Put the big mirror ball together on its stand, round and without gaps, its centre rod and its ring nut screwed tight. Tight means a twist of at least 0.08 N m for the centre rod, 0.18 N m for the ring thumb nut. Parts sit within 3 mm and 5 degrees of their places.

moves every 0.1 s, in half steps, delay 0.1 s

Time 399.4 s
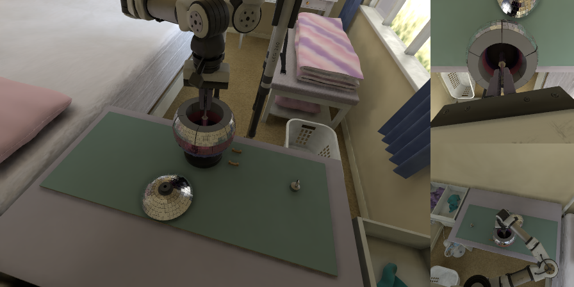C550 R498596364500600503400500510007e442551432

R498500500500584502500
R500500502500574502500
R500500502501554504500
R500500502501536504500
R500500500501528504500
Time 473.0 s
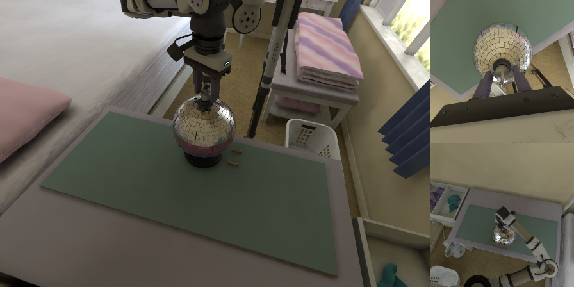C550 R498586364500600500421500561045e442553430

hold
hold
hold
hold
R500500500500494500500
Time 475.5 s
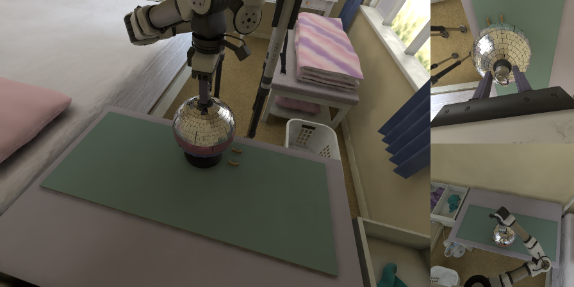C550 R498586364500600499487499401045e444568424

R500500500500432500500
R500500500500432500500
R498500500500434500500
R498500500500434500500
R500500500500434500500
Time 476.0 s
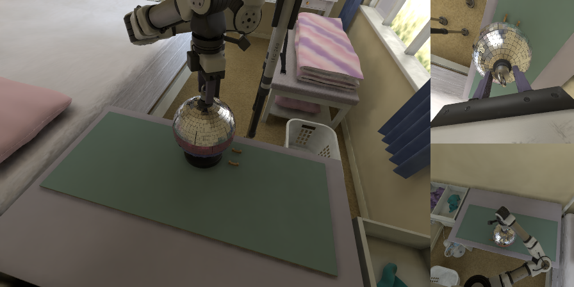C550 R498586364500600500544500410045e444568424

R500500500500434500500
R500500500500440500500
R500500500500462500500
hold
hold
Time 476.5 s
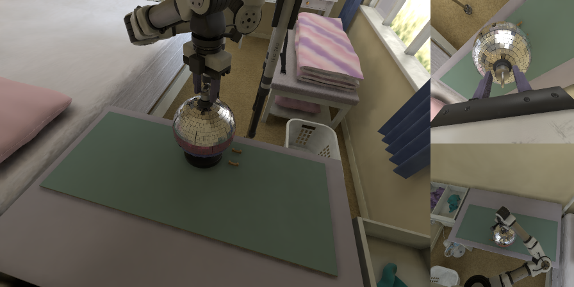C550 R498586364500600500579500439045e444568424

hold
R500500502
hold
hold
hold
R500500500500500500492
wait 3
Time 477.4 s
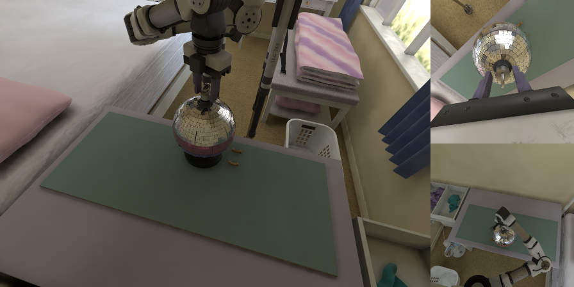C550 R498586364500600500579500439045e444568424

R500500500500500500492
hold
R500500500500500500492
hold
hold
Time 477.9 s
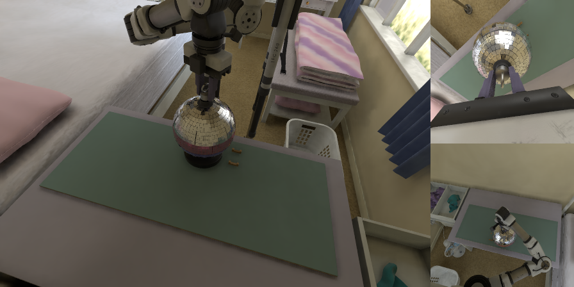C550 R498586364500600500579500439029e444568424

hold
R500500500500500500492
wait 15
R500500500500506500500
R500500500500536500500
R500502500500566500500
R500502500500584500500
R500502500500586500500
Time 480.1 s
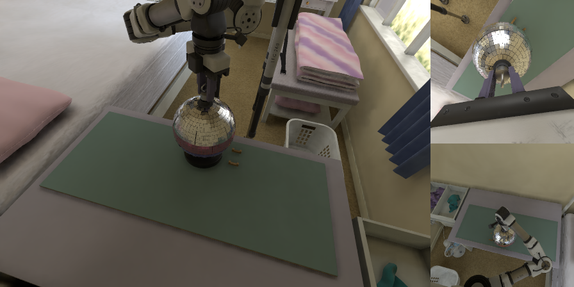C550 R498586364500600500557500418029e444567424

R500500498500586500500
R500500498500586500500
R500500500500586500500
R500500500498586500500
R500500500498586500500
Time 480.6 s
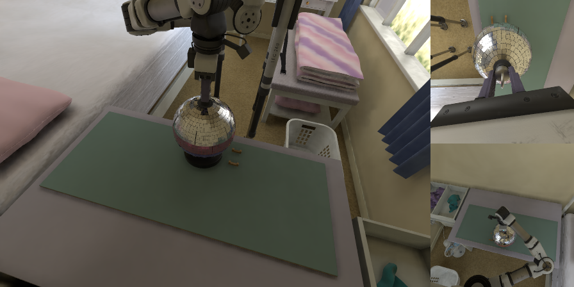C550 R498586364500600500486500401029e443562426

R500500498500586500500
R500500498500586500500
R498500500500586500500
R498500500498584500500
R500500500498584500500
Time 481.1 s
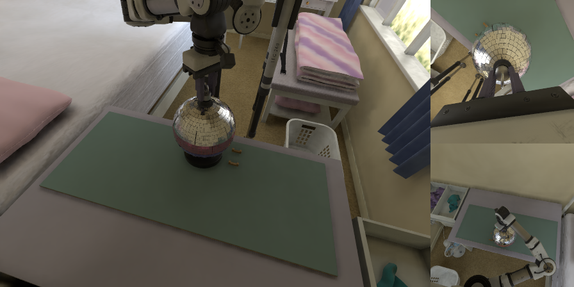C550 R498586363500600500422500437029e443556428

R500500498500586500500
R500500498500586500500
R498500500500586500500
R498500500500586500500
R498500500500586500500
